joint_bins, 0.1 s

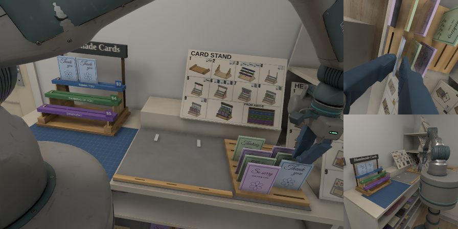R joints 84 56 72 4 50 25, 121 -684 150, 6 -2 -100, 93 -36 6, 11. Torso joints 359. Base. Camera -216 -193 478, 86 -25 -45, -24 -97 8

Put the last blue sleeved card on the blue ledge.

128 132 127 128 125 128 31 128 128 128 128
